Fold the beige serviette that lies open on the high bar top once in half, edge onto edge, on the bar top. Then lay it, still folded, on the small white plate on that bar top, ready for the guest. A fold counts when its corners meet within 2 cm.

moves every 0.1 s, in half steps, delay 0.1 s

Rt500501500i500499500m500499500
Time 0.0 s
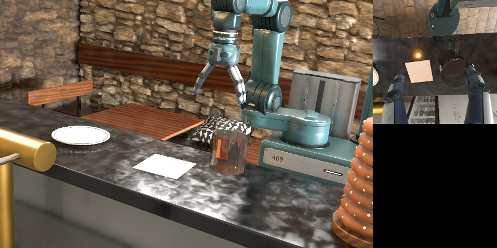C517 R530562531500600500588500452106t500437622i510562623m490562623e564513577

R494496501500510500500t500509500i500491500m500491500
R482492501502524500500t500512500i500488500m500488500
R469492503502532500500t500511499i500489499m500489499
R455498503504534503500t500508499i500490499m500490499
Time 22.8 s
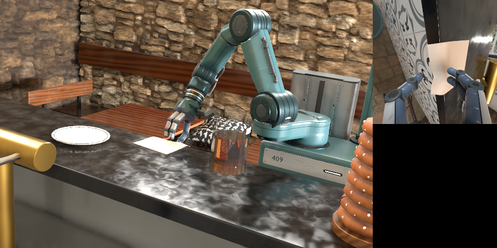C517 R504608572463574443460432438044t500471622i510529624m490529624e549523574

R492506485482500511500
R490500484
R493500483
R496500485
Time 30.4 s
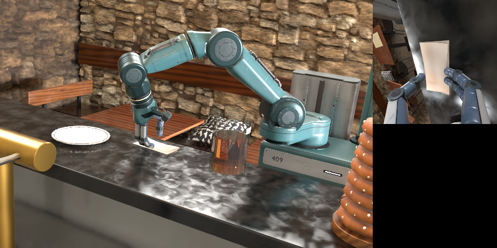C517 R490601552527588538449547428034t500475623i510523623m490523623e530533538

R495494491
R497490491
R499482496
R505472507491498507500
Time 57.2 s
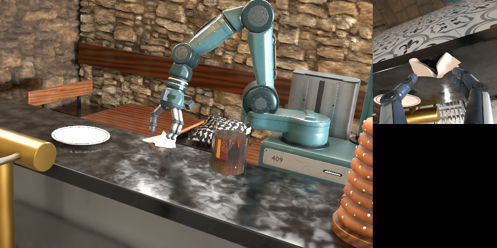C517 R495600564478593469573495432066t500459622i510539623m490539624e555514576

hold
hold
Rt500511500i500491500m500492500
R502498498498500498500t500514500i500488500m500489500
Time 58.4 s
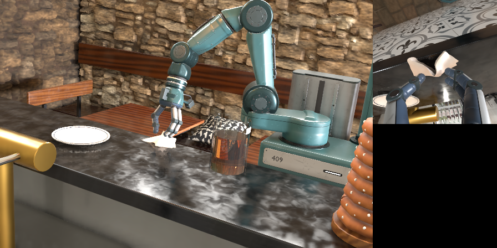C517 R495600564481592467574492433028t500479621i510521622m490522622e553515577

R502510498t500495502i500503501m500503501
R502512498
R502512500
R502510500
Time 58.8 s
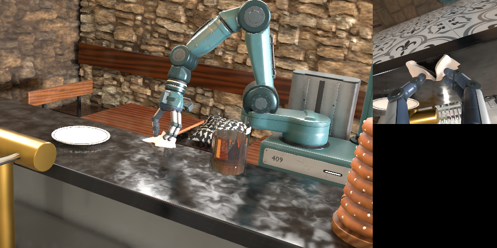C517 R495602564481592467574492433033t500476622i510523623m490523623e552515577

R502508498t500499500
R500508498i500501500
R500506498
R502506498
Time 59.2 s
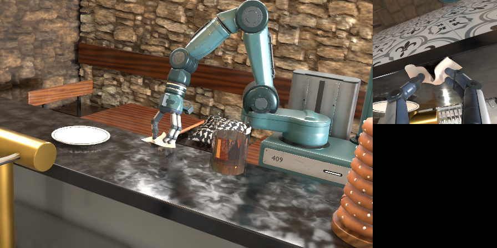C517 R495604564480592467574492433035t500475622i510524623m490524623e551515577

R502508498
hold
hold
R503508496500500500500
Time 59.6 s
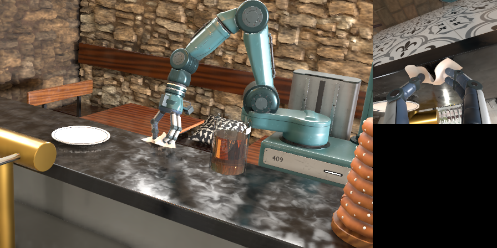C517 R495604564480592468574493433035t500475622i510525623m490524623e551515577

R503508496502500500500
Rt500498501i500500501
R502508498
hold
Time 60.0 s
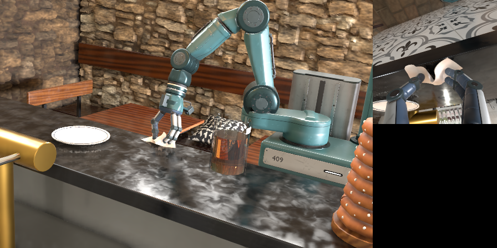C517 R495604564479593468574494433035t500475622i510524622m490524623e551515577

Ri500501501
R500500500500500500500
hold
Ri500501501
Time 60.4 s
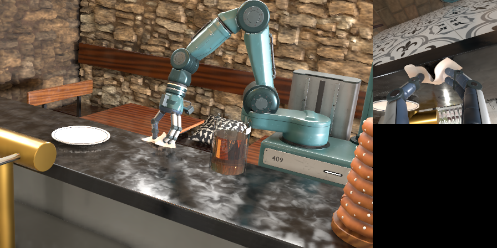C517 R495604564479593468574494433036t500474623i510525623m490524623e551515577

Ri500501501
R502500498
Rt500501500
hold
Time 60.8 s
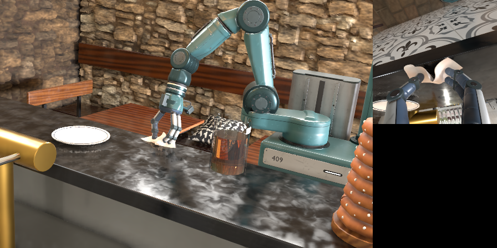C517 R495604564479593468574493433037t500473623i510525624m490524623e551515577

hold
R502500498
hold
Ri500501500
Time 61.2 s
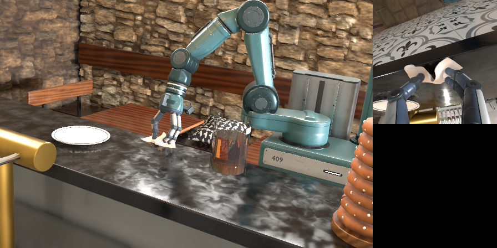C517 R495604564479593468574493433036t500474623i510525624m490524623e551515577

hold
hold
R502504498t500493500i500508500m500507500
R503508496t500485499i500519499m500515500
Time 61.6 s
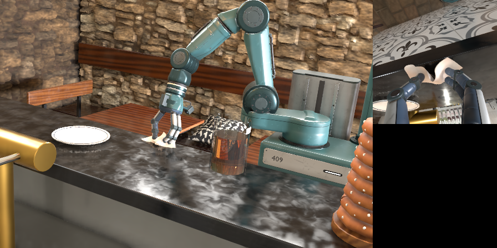C517 R495604564479593468574493433037t500474623i510525623m490525623e551515577

R503510496t500477499i500528498m500519500
Rt500476499i500528498e496502510
Rt500477499i500522497
Rt500479498i500502500
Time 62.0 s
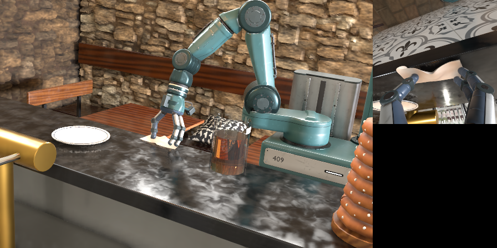C517 R496604563479593469574495433072t500460622i510550622m490542623e552515578

Rt500484498i500493502e496502512
R496506501i500490502
Rt500495500
R500504500500500500500t500504501i500497501m500499500
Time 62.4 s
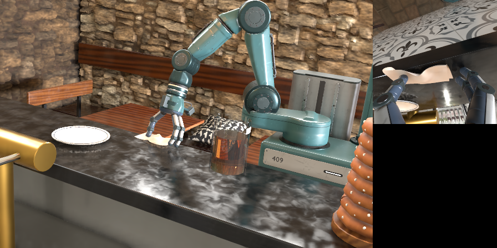C517 R496605564479593469574494433089t500443620i510549622m490544623e552515579

Rt500515502i500494501m500495500e496500510
Rt500524502i500488502m500489500
Rt500531500i500481501m500483499
Rt500527500i500482501e497502508
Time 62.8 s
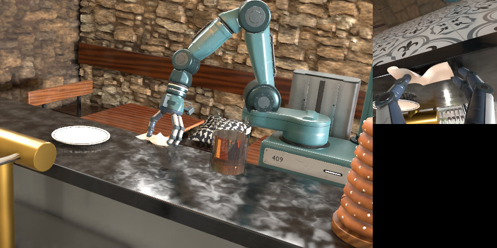C517 R495605564478593469574495433075t500453622i510547623m490537623e552515580

Rt500516499i500487500m500493499
R499508496500500500500t500504500i500491500m500499500
Rt500498500i500493500m500502500
Rt500502500i500488500m500497500
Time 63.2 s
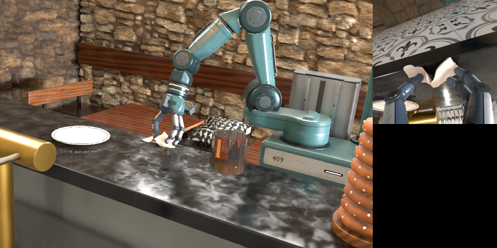C517 R496605564479593469574495433047t500473621i510540623m490528622e552515581

Rt500496501i500493501m500501501
hold
Rt500492500i500499500m500500499
Rt500480499i500500499m500499499
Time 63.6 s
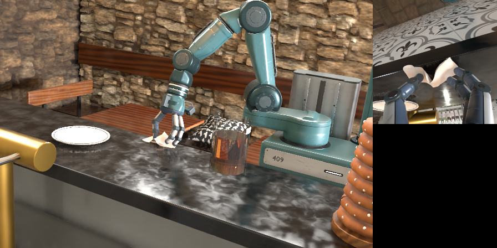C517 R496605564479593469574494433048t500472621i510540623m490528623e552515581

Rt500476498
Rt500473497
Rt500476496i500499501
R498504500t500494499
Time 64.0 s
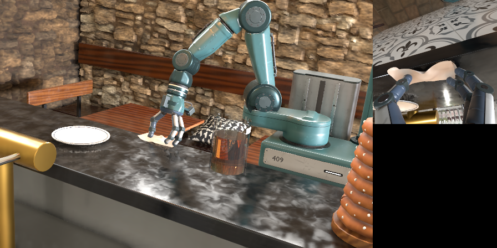C517 R496605564478593469574495433072t500448620i510542621m490527622e552515581

Rt500512502
Rt500519503
Rt500516502
Rt500516501
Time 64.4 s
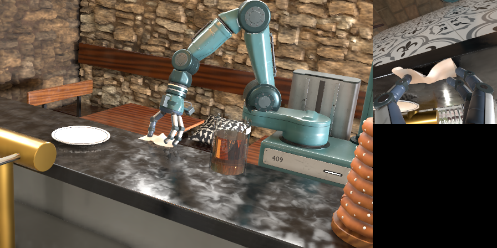C517 R495605564478593469574495433068t500453620i510543622m490527622e552515581

Rt500521500
Rt500522499
Rt500520499
Rt500510500
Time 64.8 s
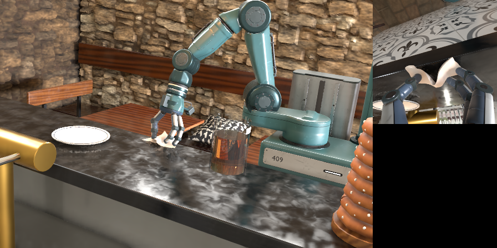C517 R496605564478593469574495433045t500476621i510542622m490527622e552515581

Rt500493502
R500496498t500479501
R500490498t500473501
R500484500t500475498
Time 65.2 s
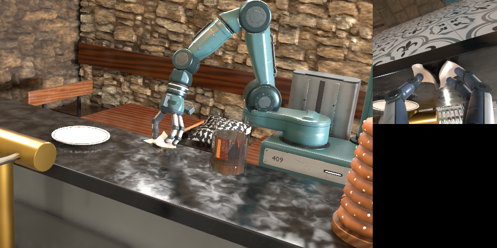C517 R496604564478593469574495433053t500467622i510540623m490527622e552515581

R503480505t500492499
R503484505t500503500
R504492501t500508501
hold
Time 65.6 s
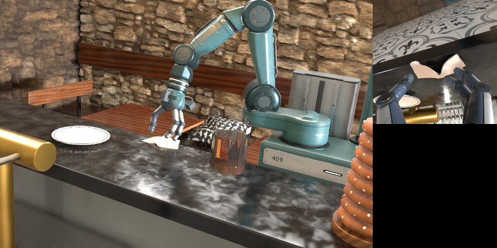C517 R496601565478593469574495433064t500455621i510540623m490527622e555515581

hold
R504490503t500502500
R507480509
R508480511
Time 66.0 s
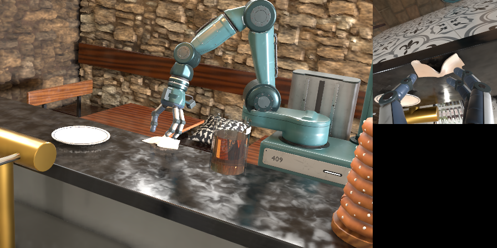C517 R496599565478593469574495433060t500459622i510540623m490527622e556514581

R508486511
R507492507
hold
hold
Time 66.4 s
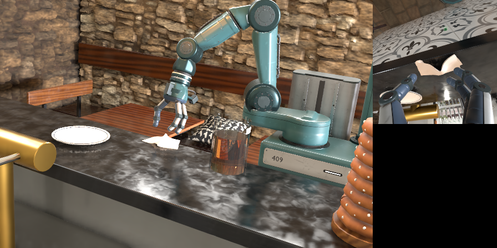C517 R497597568478593469574495433059t500460622i510540623m490527622e559514582

hold
hold
hold
R499498496
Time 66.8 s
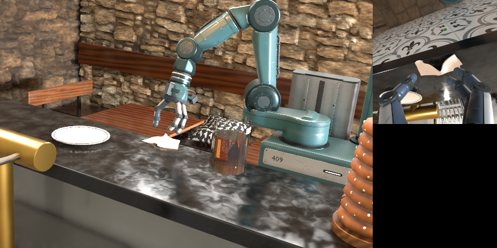C517 R497597568478593469574495433059t500460622i510540623m490527622e559514582

hold
R501500496
hold
hold
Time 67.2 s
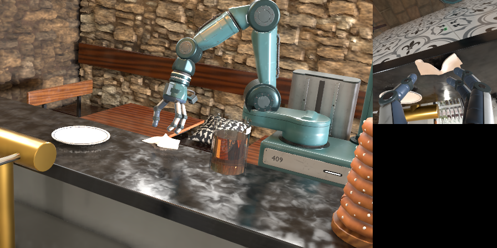C517 R497597567478593469574495433059t500460622i510540623m490527622e559514582

R504498490509500493500t500505500i500495500m500504501
R506496485518500487500i500494500
R505496483523500483500t500505500m500504501
R504498484521508483500t500501500i500499500m500501500
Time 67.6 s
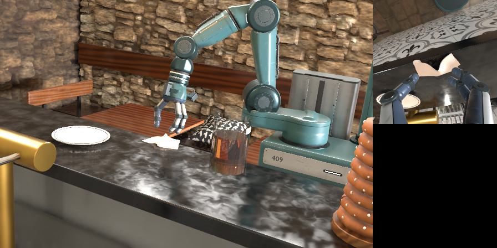C517 R498596566484596477574496432055t500464622i510536623m490530623e558514580

R504498490507546483500t500506500i500496500m500497500
R503498496495584483500t500503500i500497500m500501500
R502498500490602484500t500505500i500496500m500497500
R502500500490606484500t500499500i500499500m500502500
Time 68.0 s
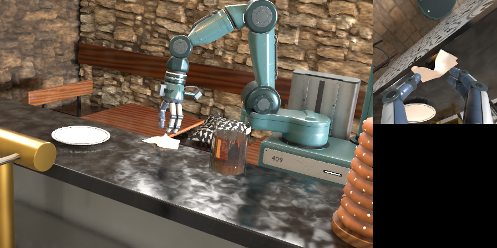C517 R498596564491598485537490408049t500468622i510533623m490530623e555514574

R502500498490606484500t500499500
R502500498490606484500
R502498498490606484500
R502498498490606484500
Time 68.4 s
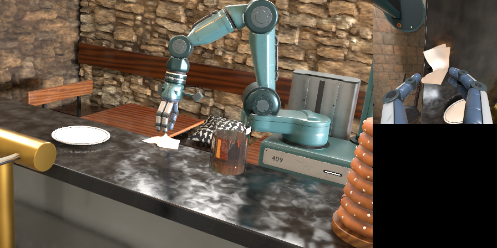C517 R498596564491599486448483416050t500468622i510532623m490531623e555514569

R502500500490606486500
R502500500490604486500
R502498498488604484500
R502498498488606484500
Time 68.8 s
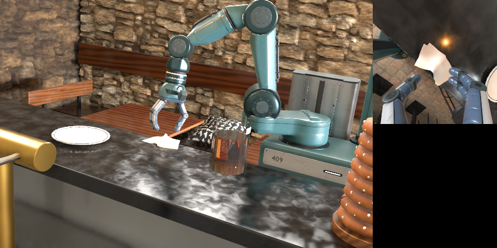C517 R498596564490598485405486472050t500467622i510532623m490531623e555514566

R502500500490606484500
R502500500490604484500
R502500500490604484500
R502500500490606484500
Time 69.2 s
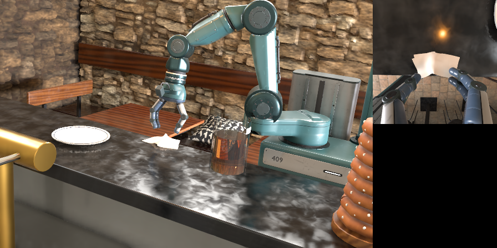C517 R498596564491598485413499550050t500467622i510532623m490531623e555515563

R502498498490606484500
R502498498490606486500
R502500500490606486500
R502500500490606484500
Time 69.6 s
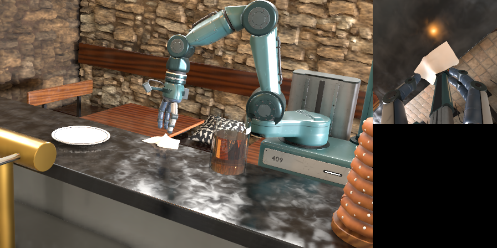C517 R498596564490598485478512597050t500467622i510532623m490531623e554515560

R502498500490604484500
R500500500490598486500
R502510500493560491500
R502520500499520496500
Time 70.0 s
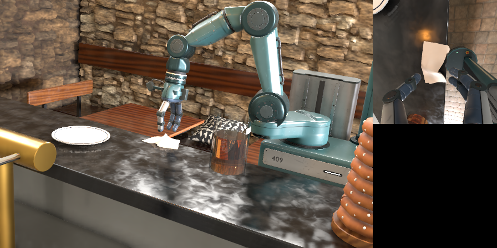C517 R498597564490598485550518585050t500467622i510532623m490531623e554515558

R502522502
R502520500
R502514500
R502508500
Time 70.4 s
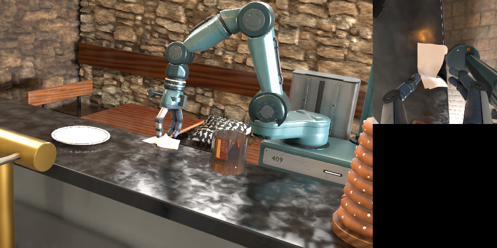C517 R498601564491599485553517583050t500467622i510532623m490531623e551516558

R502504500
hold
hold
hold
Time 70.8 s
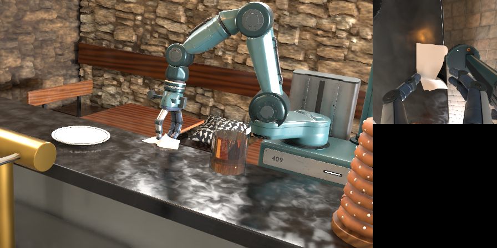C517 R498602564491599485553517583050t500467622i510532623m490531623e551516558

hold
R502498502
hold
hold
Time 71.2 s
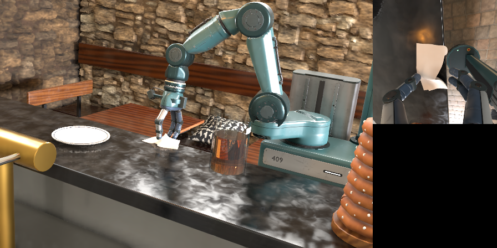C517 R498602564491599486553517583050t500467622i510532623m490531623e551516558

hold
R504504501
R504510503
R502512502
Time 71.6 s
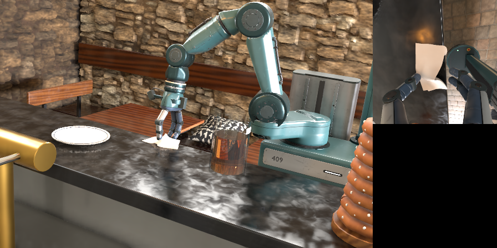C517 R498603564491599485553517583050t500467622i510532623m490531623e550516558

R502510502
R504510503
R504508503
R504504503
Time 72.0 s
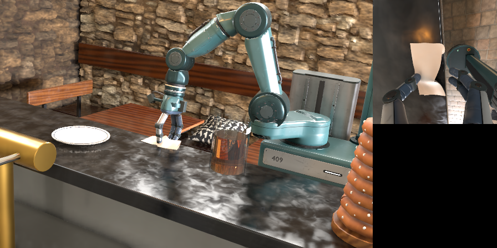C517 R499605565491599485553517583050t500467622i510532623m490531623e549517559

R504502503
hold
hold
hold
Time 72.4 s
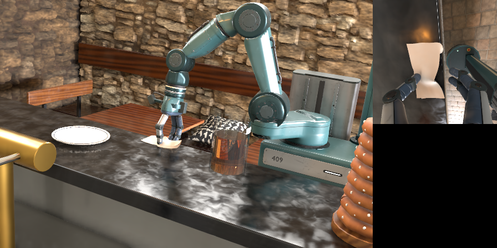C517 R499606565491599485553517583050t500467622i510532623m490531623e549517559

R502500500
R502502502500502502500
R503502505498502502500
R505500507495500503500
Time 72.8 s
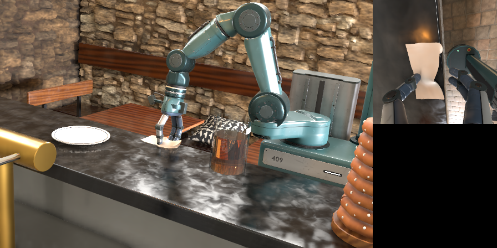C517 R499606565490598485553518583050t500467622i510532623m490531623e549517559

R506500511
R506502511496500501500
R507502509495500503500
R507500509
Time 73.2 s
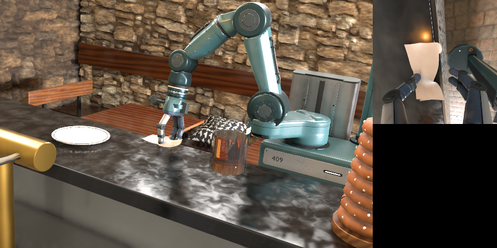C517 R500607567488598482553521582050t500467622i510532623m490531623e549517561

R505500507496500501500
R506500503496500501500
R504500503498500502500
hold
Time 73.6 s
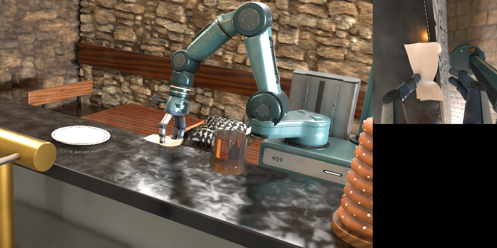C517 R500607568487597480553524581050t500467622i510532623m490531623e550516562

hold
hold
R502500498493498503500t500507500i500493500m500493500
R503502496487496508500t500512500i500488500m500488500
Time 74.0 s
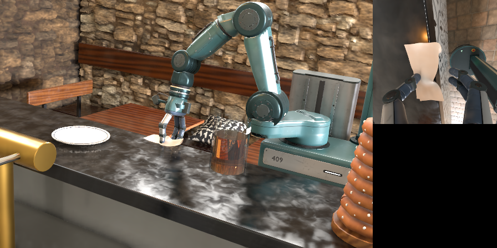C517 R500607568486596477552527581048t500468622i510531623m490531623e550516563

R502502498484496510500t500512500i500488500m500488500
R502502500486498510500t500512500i500488500m500488500
R502502500487500508500t500503500i500499500m500498500
R502502500489500506500t500512497i500492498m500492498
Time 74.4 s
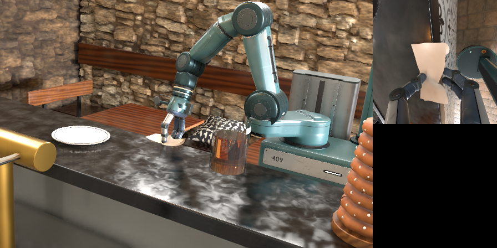C517 R500607568480593468548538579026t500478623i510518623m490518623e550516565

R502502502491500507500t500499500i500495500m500495500
R502500502491500505500i500496500m500496500
R502500502491500505500t500501500i500500501m500500501
R502498502493500505500t500514495i500493497m500492497
